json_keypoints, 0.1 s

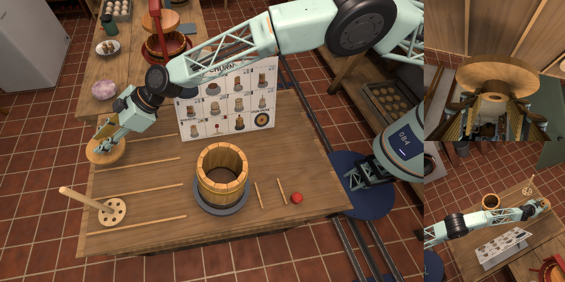R 1356 -127 982, 81 13 -57, -16 99 1, 46. Camera 1009 291 1593, -6 -50 -86, -99 16 -2
{"arm": {"points": [1259.0, -142.8, 1051.1, 1361.1, -159.3, 981.9, 1350.8, -94.5, 982.4]}}

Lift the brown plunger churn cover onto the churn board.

{"arm": {"points": [1259.8, -154.3, 1009.5, 1360.8, -170.4, 940.9, 1354.1, -114.7, 940.8]}}
